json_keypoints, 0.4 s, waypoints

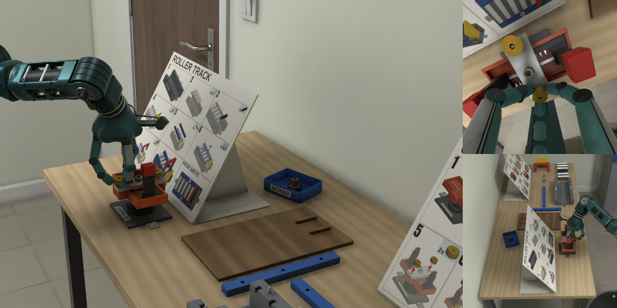R 224 -364 92, 0 0 -100, -98 -18 0, 24, tips 0 -20 152, 18 11 153, -18 10 153. Base. Camera -615 -1254 646, 75 54 -38, 59 -81 1
{"arm": {"points": [224.4, -364.0, 212.4, 246.2, -359.6, 92.5, 202.6, -367.7, 92.4], "thumb": [0.0, -19.5, 152.3], "index": [18.5, 10.7, 152.9], "middle": [-17.8, 10.3, 153.0]}, "base": [0.0, 0.0, 0.000]}

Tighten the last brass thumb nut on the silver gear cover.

{"arm": {"points": [224.1, -363.5, 212.6, 236.7, -361.0, 92.6, 211.5, -365.3, 92.6], "thumb": [0.0, -9.6, 148.4], "index": [4.1, 2.3, 146.1], "middle": [-3.8, 2.5, 146.1]}}
